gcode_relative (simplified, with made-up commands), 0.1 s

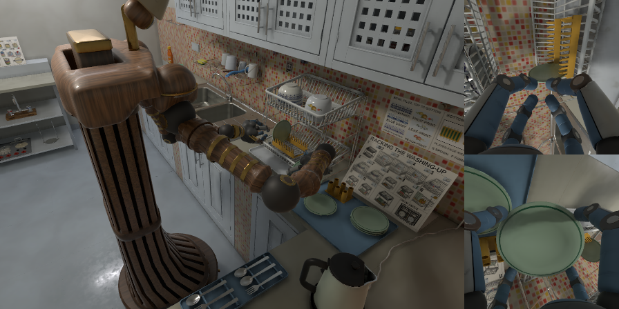R 672 -353 149, 31 51 -80, 39 70 60, 153, tips 0 -87 179, 84 0 179, 0 85 179, -88 0 179. L 698 35 199, 95 8 -30, -17 -67 -72, 27, tips 0 24 179, 23 0 179, 0 -23 179, -24 0 179. Base. Camera -224 -1110 980, 44 72 -54, 85 -52 0

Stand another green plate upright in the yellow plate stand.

T1 G91 G1 X-1.7 Y11.5 Z3.5 A3.2 B-2.3 C0.8 S137.7
T2 G91 G1 X-19.1 Y-10.3 Z6.7 A0.1 B0.0 C-0.8 S30.2
T2 M100 (thumb) 0.0 1.9 0.1
T2 M100 (middle) 0.0 -1.0 0.0
T2 M100 (ring) -1.8 0.1 0.0
